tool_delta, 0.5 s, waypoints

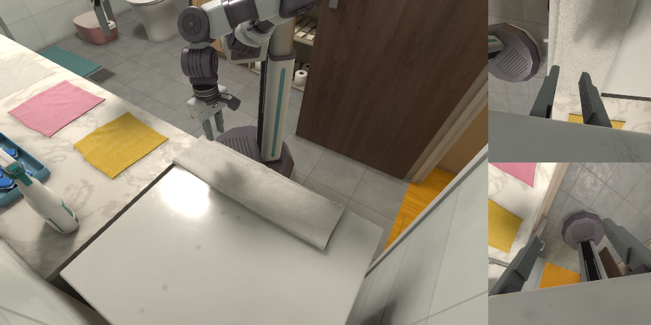R -465 463 1001, 0 100 0, -18 0 98, 104. L -80 598 594, 10 99 -9, -65 0 -76, 32. Camera 1540, 0 77 64, 100 0 0

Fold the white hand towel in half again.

R499500500500500500500 L656497514480516558504
